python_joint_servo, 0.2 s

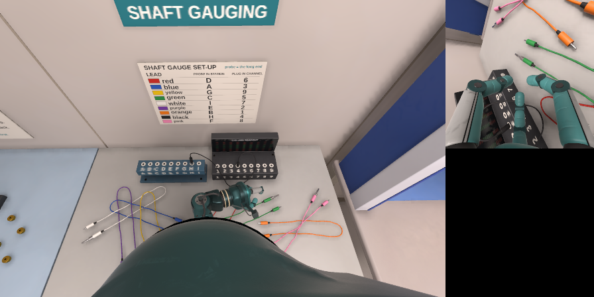R joints -2 -4 83 -87 -85 -69, 383 -202 944, 20 -70 -69, 6 71 -70, 30, tips 0 -23 152, 20 12 152, -20 11 152. Torso joints 845. Base. Camera 100 -14 1728, 55 -11 -83, -20 -98 0
arm.servo_j([-0.035, -0.072, 1.454, -1.511, -1.477, -1.206])
arm.gripper.move(0.030)
arm.move_thumb(0.000, -0.023, 0.152)
arm.move_index(0.020, 0.012, 0.152)
arm.move_middle(-0.020, 0.011, 0.152)
torso.move(0.845)
base.move(0.000, 0.000, 0.000)

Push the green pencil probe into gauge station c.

arm.servo_j([-0.012, -0.079, 1.389, -1.591, -1.404, -1.247])
arm.gripper.move(0.029)
